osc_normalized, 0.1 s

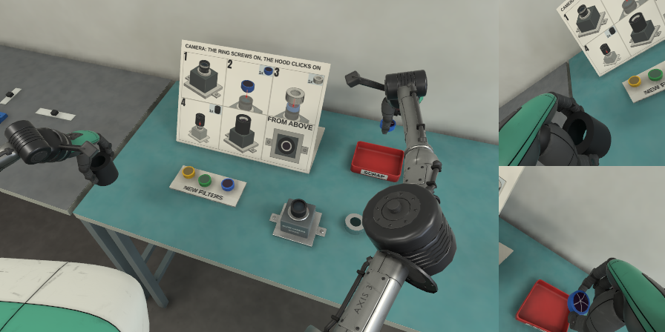R 702 -508 980, 0 -1 -100, 91 -42 0, 18, tips 15 24 124, 15 69 125, 6 45 62, -10 43 56, -22 41 51. L 595 179 974, 0 0 -100, -99 17 0, 49, tips 15 -13 124, 24 -78 125, 7 -77 126, -10 -43 56, -22 -42 51. Camera 30 -218 1636, 64 5 -77, 1 -100 -6

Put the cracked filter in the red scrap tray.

[-0.001, 0.000, -0.051, 0.001, 0.005, 0.000, 0.94, 0.000, 0.000, 0.000, 0.000, 0.000, 0.000, 0.000, 0.000, 0.000, 0.000, 0.000, 0.000, 0.000, 0.000, 0.000, -0.001, 0.000, 0.000, 0.000, 0.000, 0.000, 0.28, 0.000, 0.000, 0.000, 0.000, 0.000, 0.000, 0.000, 0.000, 0.000, 0.000, 0.000, 0.000, 0.000, 0.000, 0.000]
